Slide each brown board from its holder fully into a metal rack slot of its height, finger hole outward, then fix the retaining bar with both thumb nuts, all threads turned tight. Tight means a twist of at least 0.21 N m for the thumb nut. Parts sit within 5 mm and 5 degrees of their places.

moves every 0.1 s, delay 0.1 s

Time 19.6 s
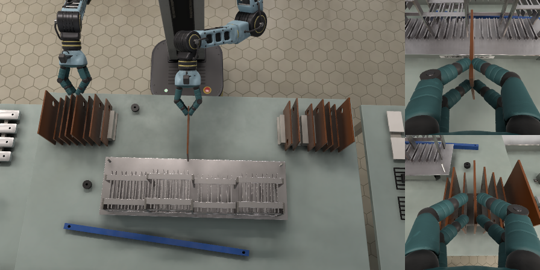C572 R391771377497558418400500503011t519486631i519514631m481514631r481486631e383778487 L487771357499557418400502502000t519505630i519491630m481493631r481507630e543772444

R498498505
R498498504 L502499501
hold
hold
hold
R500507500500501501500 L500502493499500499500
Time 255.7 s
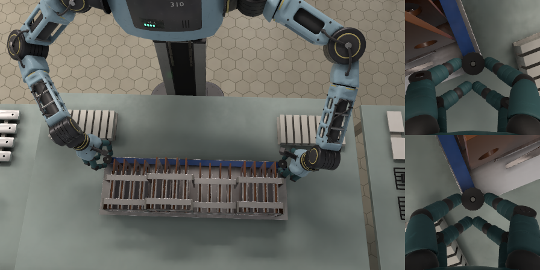C572 R413795323523597489458500409030t518477630i519524631m481509626r481491626e365737397 L572795315477597510541500591030t520524631i519477631m481491626r481508626e592703375

Rt501494500i500505500m500517504r500483504 L500500501t499505500i500494500m500483504r500517504
Rm500512503r500489503 Lm500489502r500512502
Rr500493502 Lt500498500r500507501
Rt500501501m500504501r500496501 Lm500496501r500504501
R499496502 L500495501t500499500
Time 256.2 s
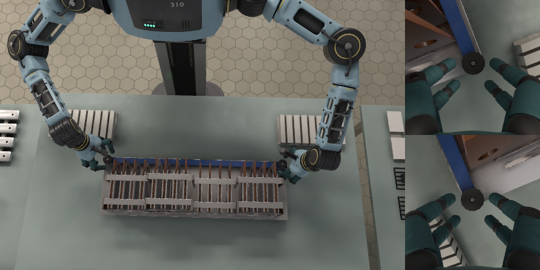C572 R413795323523597489458500409045t519469630i519531631m481528630r481472631e365737397 L572796315477597511541500591044t519531631i519470631m481472630r481528630e592703375

R498489502m500502501 L502487501
R495478501500498500500r500499500 L507474501500499499500r500501500
R490466500500495501500 L514460502499496498500
R482461498500487503500 L524454500498491496500
R474462494501477505500 L538454497498485493500e511483519
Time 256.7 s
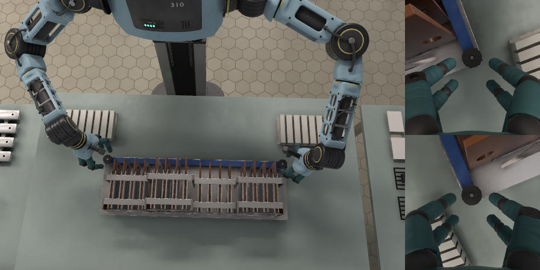C572 R411788323523597490461500408044t519470631i519530631m481530631r481470631e362733397 L575787315478597509539500592044t519530631i519470631m481470631r481530631e595700380

R468467491501468507500 L542462496498483492500
R465472488502464508500 L536472496498485492500
R468477488501466507500 L524482498499490495500
R474482491501474505500 L513490499
R483488496501483504500
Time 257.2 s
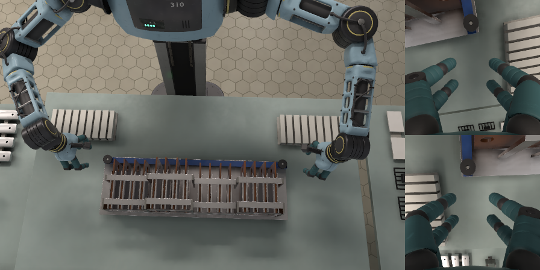C572 R399776319516599500503499400044t519470631i519530631m481530631r481470631e361727390 L589774313486599503521500598044t519530631i519470631m481470631r481530631e598696385

R491494499501491502500 L502498501500499499500
hold
hold
hold
L499499501
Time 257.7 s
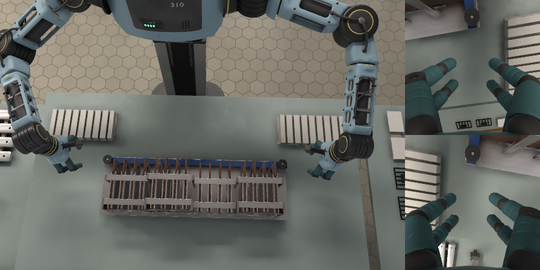C572 R396773318514599502514500401044t519470631i519530631m481530631r481470631e361726389 L590774313487599503520500598044t519530631i519470631m481470631r481530631e598696385

hold
hold
hold
hold
hold
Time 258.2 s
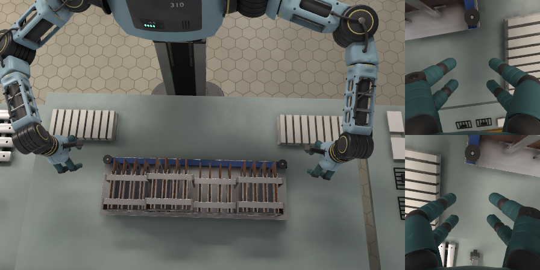C572 R396774318514599502514500401044t519470631i519530631m481530631r481470631e361726389 L590774313487599503520500598044t519530631i519470631m481470631r481530631e598696385

hold
hold
hold
hold
hold
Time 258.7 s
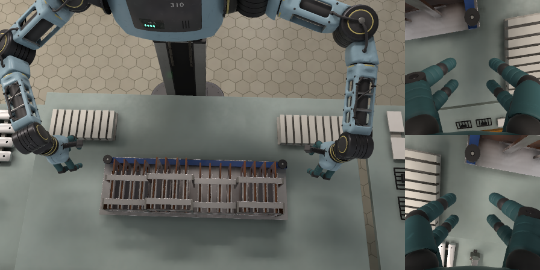C572 R396774318514599502514500401044t519470631i519530631m481530631r481470631e361726389 L590774313487599503520500598044t519530631i519470631m481470631r481530631e598696385

done
